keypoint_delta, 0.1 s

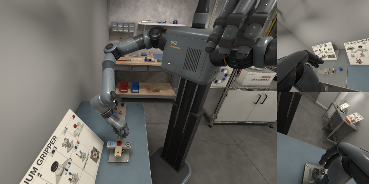R -79 594 529, -1 100 0, 93 0 -38, 34, tips 17 22 123, 26 72 124, 6 72 124, -13 40 67. L 178 41 264, 0 100 0, 74 0 67, 96, tips 17 13 122, 29 -106 123, 6 -107 125, -18 -107 121. Base. Camera 700, 2 51 86, 100 -4 0

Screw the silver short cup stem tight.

R500499498501500475500500527t500500500i500499500m500500500r500500500 L500500499500501500500501500 B500500500
